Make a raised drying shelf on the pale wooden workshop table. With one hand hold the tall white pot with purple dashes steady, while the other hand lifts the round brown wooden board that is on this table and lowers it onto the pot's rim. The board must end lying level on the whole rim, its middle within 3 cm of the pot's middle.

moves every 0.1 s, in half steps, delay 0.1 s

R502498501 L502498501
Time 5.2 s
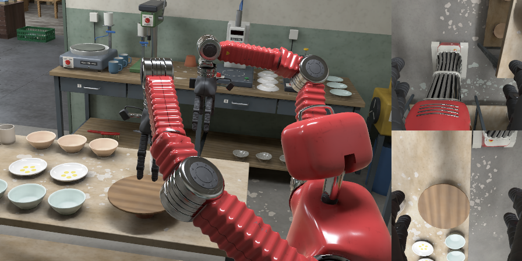C523 R511632582500600500486500401126t518426647i518574647m482574647r482426647e592590582 L478632500500600500514500599126t518574647i518426647m482426647r482574647e502609431

R500502500 L501502498
R500514500e500504485 L500514500e496518499
R500530500e501514477 L500530500e494534500
R501542498e502526480 L500544500e490544497
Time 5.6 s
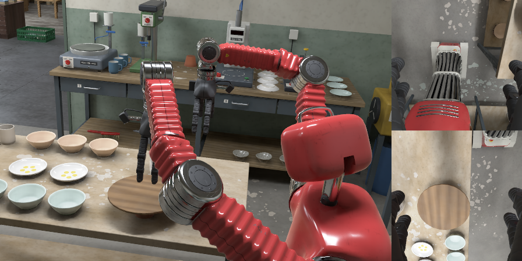C523 R511637582500600500486500401126t518426647i518574647m482574647r482426647e592591580 L478636500501600500514500599126t518574647i518426647m482426647r482574647e501614430

R500546500e500530485 L500546500e489546495
R502544501e499532489 L500544500e489544496
R503536499500500500500e499532491 L503536499e492540498
R503534499e499532491 L503534499e492540498
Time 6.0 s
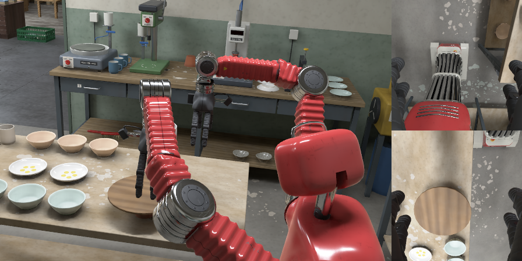C523 R510647582500600500486500401126t518426647i518574647m482574647r482426647e592598577 L478647500500600500514500599126t518574647i518426647m482426647r482574647e499623429

R502536501e499534491 L503536499e492540500
R502536501e499534489 L502536501e492540498
R503534499e502534488 L502534501e492540500
R505524497e500532485 L504524499e496534501
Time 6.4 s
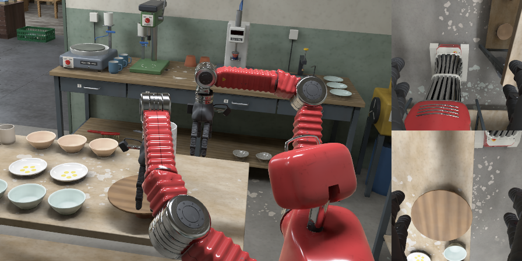C523 R511656582500600500486500401126t518426647i518574647m482574647r482426647e592606575 L478656500500600500514500599126t518574647i518426647m482426647r482574647e497633429

Re502516486 Le501516503
L504496499
L504494499
L503498499
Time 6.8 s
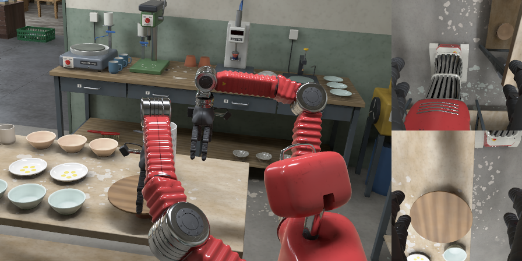C523 R511657582500600500486500401126t518426647i518574647m482574647r482426647e592608573 L478656500500600500514500599126t518574647i518426647m482426647r482574647e497634429

hold
R502498501 L500498500t500499500i500501500m500501500r500499500
R502504515502500507500e513514519 L498490520504498501500t500495500i500505500m500505500r500495500e514490517
R499514535505502516500e529534542 L495482544508494500500t500492500i500508500m500508500r500492500e532476537
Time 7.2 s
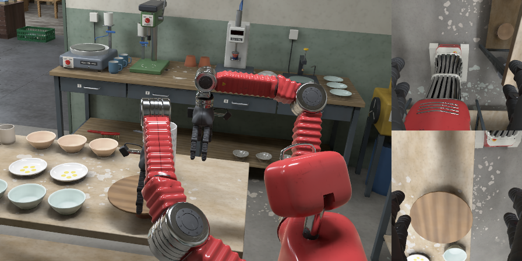C523 R511658583498600500486500401126t518426647i518574647m482574647r482426647e593609575 L478656501500600501513499599126t518572647i518428647m482428647r482572647e498634430

R499528556507504525500e542562567 L492486573516490501500t500490500i500510500m500510500r500490500e536480547
R497536570509504532500e548590588 L487496590527488502500t500490500i500510500m500510500r500490500e524498545
R495538576510506535500e551594579 L483514589533490502500t500492500i500511500m500511500r500489500
R497540579510506535500 L483532583537490501500t500494500i500511500m500511500r500489500
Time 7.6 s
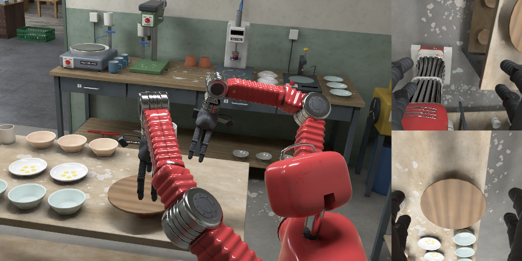C523 R509665598476597507482502402126t518426647i518574647m482574647r482426647e603626591 L475656520499598518506482598104t518560647i518440647m482440647r482560647e503633440

R499540577511504533500 L487546569539492502500t500495500i500511500m500511500r500489500
R500538575511504533500 L490552558537492501500t500494500i500511500m500511500r500489500
R498540575512506535500 L487560555538494499500t500493500i500511500m500511500r500489500
R497540570513506533500 L484564552540496500500t500492500i500511500m500511500r500489500e449568463
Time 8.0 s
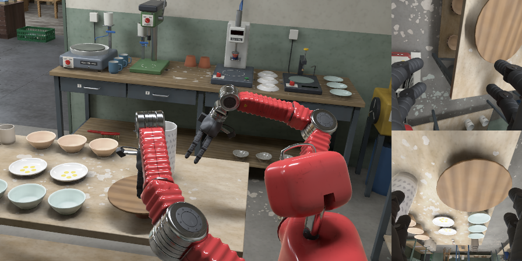C523 R507675615452586515478505403126t518426647i518574647m482574647r482426647e615644599 L471668535497590544500456590084t518553647i518453647m482453647r482547647e494642434

R501538570511506533500 L486568546539496502500t500492500i500512500m500512500r500488500e452574460
R505538571511506533500 L491572541540496500500t500492500i500512500m500512500r500488500
R507538571511506533500 L495570536538496499500t500491500i500511500m500511500r500488500
R505540573511506533500 L492572533538496499500t500491500i500505500m500505500r500495500
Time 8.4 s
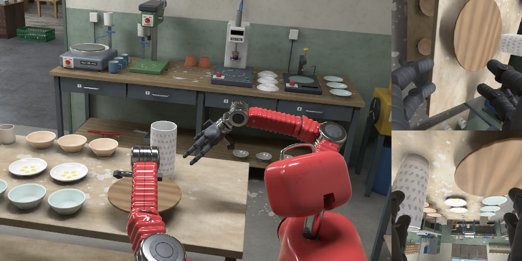C523 R507684631433570523473506404126t518426647i518574647m482574647r482426647e626653598 L468683545495574567498432574060t518543647i518466647m482466647r482534647e485658426

R501540571510506535500 L491572531540498500500t500491500i500505500m500505500r500495500
R497540570510506535500 L494570527537498501500t500490500
R496536566511506533500 L495568524537498501500t500495500
R495532563511506533500 L493566523537500501500t500495500
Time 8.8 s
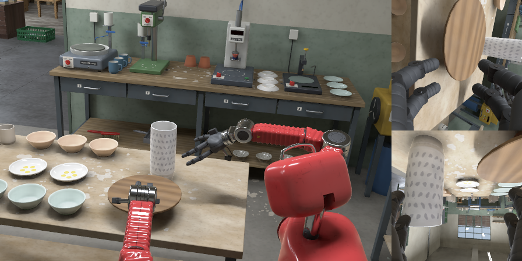C523 R505692647418549531468505405126t518426647i518574647m482574647r482426647e630659598 L466699552493552585497414551045t518532647i518471647m482471647r482529647e481676420

R491530562510506535500 L495566522537500501500
R489528563510506535500e488542517 L500562519537500501500
R492522552509504530500e490558518 L503550516534500500500
R496512534508504521500e496568513 L503530511525500501500
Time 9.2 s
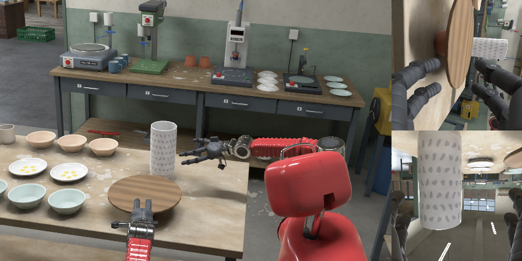C523 R503698659410525536464503407126t518426647i518574647m482574647r482426647e628668601 L465712557493527596498404527042t518530647i518471647m482471647r482529647e481695419

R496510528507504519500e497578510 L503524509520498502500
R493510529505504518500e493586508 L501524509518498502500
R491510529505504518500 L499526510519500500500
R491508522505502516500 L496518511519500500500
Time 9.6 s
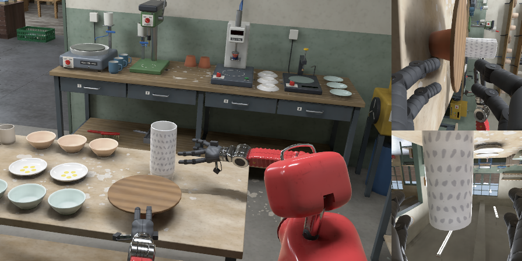C523 R501701665409511539461501408126t518426647i518574647m482574647r482426647e626685603 L466717559492512599499401512042t518530647i518471647m482471647r482529647e484706420

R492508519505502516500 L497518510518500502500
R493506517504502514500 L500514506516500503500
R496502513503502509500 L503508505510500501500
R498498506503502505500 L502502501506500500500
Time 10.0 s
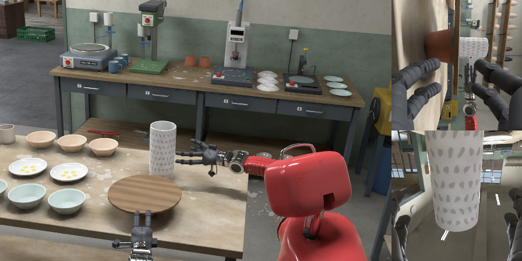C523 R499703669408501540460501408126t518426647i518574647m482574647r482426647e623694603 L465721561492501600500400501042t518530647i518471647m482471647r482529647e485708422

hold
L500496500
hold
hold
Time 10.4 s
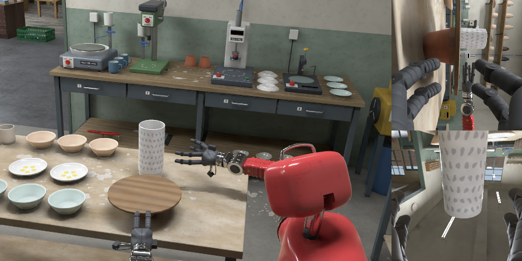C523 R499703669409500541459501409126t518426647i518574647m482574647r482426647e623696603 L465721561492500600500400500042t518530647i518471647m482471647r482529647e485708422

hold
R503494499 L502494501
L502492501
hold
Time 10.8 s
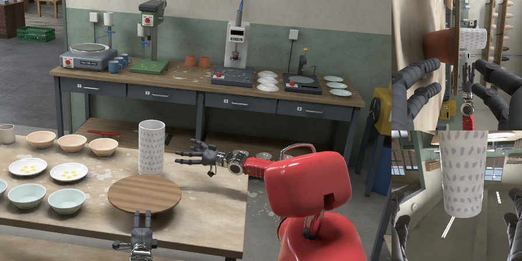C523 R499703669409500541459501409126t518426647i518574647m482574647r482426647e623696603 L465720561492500600500400500042t518530647i518471647m482471647r482529647e485708422

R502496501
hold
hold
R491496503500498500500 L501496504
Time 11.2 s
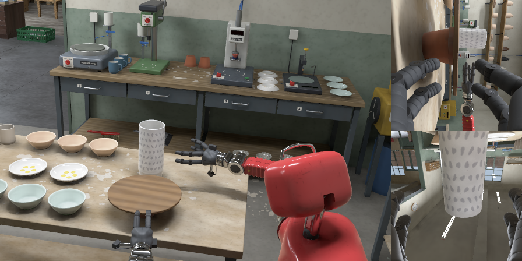C523 R499703669409500541459501409126t518426647i518574647m482574647r482426647e623696603 L465720561492500600500400500042t518530647i518471647m482471647r482529647e485708422

R472498510500494500500 L502498515
R448498518500492500500 L500498527
R430498524500492500500 L499498535
R425496527500494500500 L498498539
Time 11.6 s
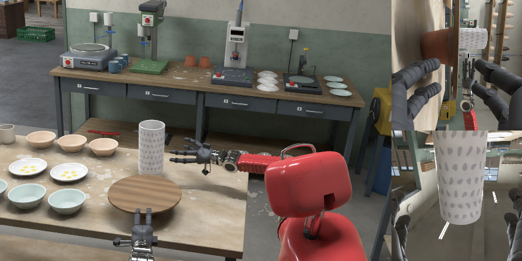C523 R488703673407500536464501407126t518426647i518574647m482574647r482426647e612686609 L465720566492500600500400500042t518530647i518471647m482471647r482529647e486705428

R425494527499496502500 L499496544t500499500i500501500m500501500r500499500
R425494527 L499496544t500495500i500504500m500504500r500496500
R425498527500500500500 L500498542t500494500i500506500m500506500r500494500
R432498525t500504500i500496500m500496500r500504500 L498500535t500492500i500509500m500509500r500491500
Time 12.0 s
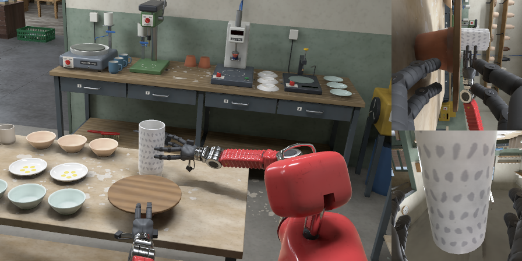C523 R471703678406500534466500406126t518426647i518574647m482574647r482426647e592684613 L464721576492500600500400500036t518526647i518474647m482474647r482526647e489700440

R440494523t500505500i500495500m500495500r500505500 L499498529t500494500i500506500m500506500r500494500
R454492519t500508500i500492500m500492500r500508500 L501496523t500493500i500507500m500507500r500493500
R469492513t500509500i500491500m500491500r500509500 L503494518t500494500i500506500m500506500r500494500
R485492508t500510500i500490500m500490500r500510500 L503494509t500494500i500506500m500506500r500494500
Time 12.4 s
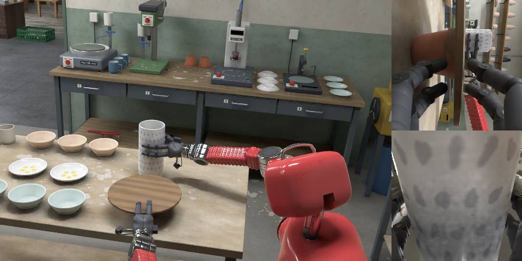C523 R460703682406500534466500406115t518435647i518565647m482565647r482435647e578683613 L464721581492500600500400500019t518518647i518482647m482482647r482518647e492698447

Rt500508500i500496500m500496500r500504500 Lt500494500i500506500m500506500r500494500
Ri500502500m500502500r500504500 L502496501t500498499i500503499m500503499r500497499
Rt500501501i500487502m500487502r500510501 Lt500491496i500514494m500514494r500486494
Rt500515503i500463501m500462501r500533500 Lt500498500i500502500m500502500r500498500
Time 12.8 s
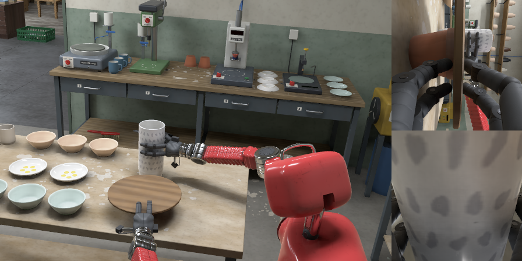C523 R459702683406500534466500406107t518441647i518564647m482564647r482442647e577683613 L464721582492500600500400500008t518512646i518489646m482489646r482512646e492698447

R502496501t500531501i500441493m500441493r500552493 Lt500501501r500501501
Rt500536499i500439491m500439491r500556490 Lt500490495i500515493m500515493r500484492
Ri500440490m500440490 Lt500477486i500533479m500533479r500466479
Ri500439490m500439490 Lt500469480i500542468m500542468r500457468
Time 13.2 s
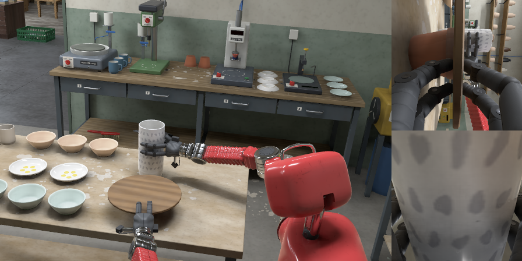C523 R459702683406500534466501406101t518444648i518561647m482561647r482445647e577683612 L464721582492500600500400500003t518510645i518491645m482491645r482510645e492698447

Lt500471481i500540470m500540470r500459470
Lt500472482
hold
R503492499
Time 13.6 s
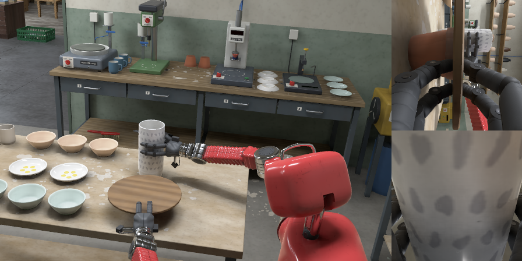C523 R459702683406500534466501406102t518444647i518561647m482561647r482445647e576683612 L464721582492500600500400500002t518509645i518491645m482491645r482509645e492698447

R503484499
R505472497
R515458492
R534454479
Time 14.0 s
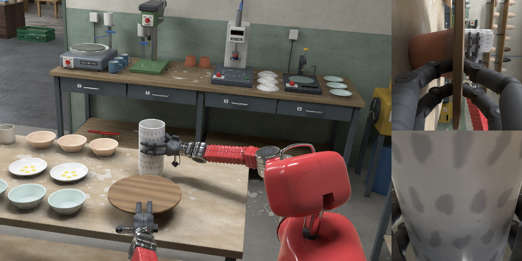C523 R460699682406500534466500406101t519444647i518561647m482561647r482445647e579683613 L464721582492500600500400500002t518509645i518491645m482491645r482509645e492698447

R562464463500496500500
R579480447500490500500
R581492441499488502500
R580498439499488502500
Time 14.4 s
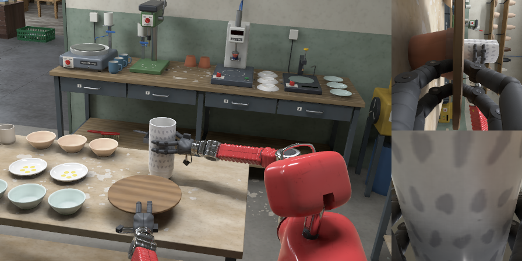C523 R476696673404500530470500404101t519444647i518561647m482561647r482445647e601684612 L464721582492500600500400500002t518509645i518491645m482491645r482509645e492698447

R576498438500488500500
R579492434502486501500e586476474 Le501502498
R578488436502486501500e580466471
R576488438500488500500e575468467
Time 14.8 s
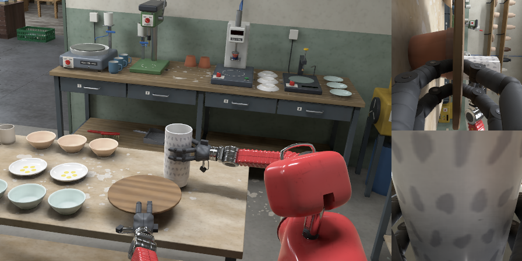C523 R492697659402500522478501402101t519444647i518561647m482561647r482445647e620681606 L464721582492500600500400500002t518509645i518491645m482491645r482509645e492698447

R573488433499488502500
R569492425500486500500
R564492423500486500500e561462458
R564494423500488500500
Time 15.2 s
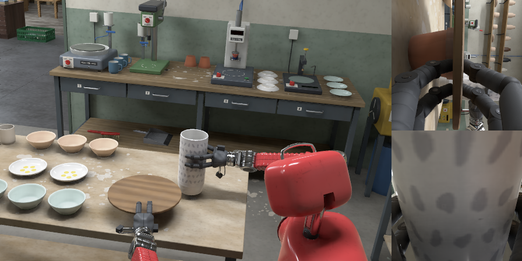C523 R508697644401500513487500401101t519444647i518561647m482561647r482445647e635675597 L464721582492500600500400500002t518509645i518491645m482491645r482509645e492698447

R562490423500488500500
R557486424500486500500
R555486419500486500500e547468450
R551488417500488500500e543462449
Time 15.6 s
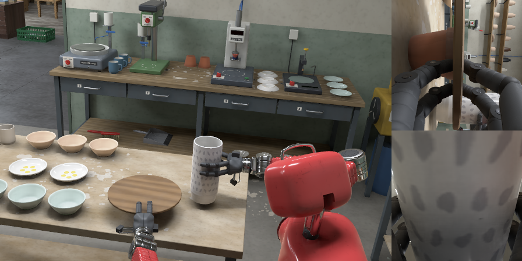C523 R520696627400500505495500400101t519444647i518561647m482561647r482445647e647669586 L464721582492500600500400500002t518509645i518491645m482491645r482509645e492698447

R545494428500490500500e530460457
R536502446e521474467
R521514467500496500500e514496481
R511524485
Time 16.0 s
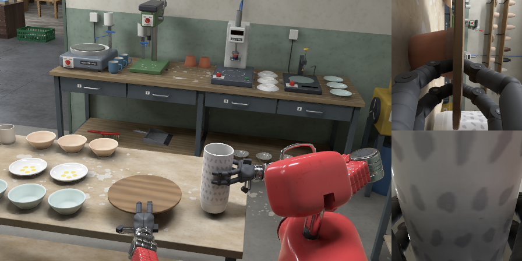C523 R528697615400500501499501400101t519444647i518561647m482561647r482445647e653665579 L464721582492500600500400500002t518509645i518491645m482491645r482509645e492698447

R504524495
R501516498
R501504498
hold
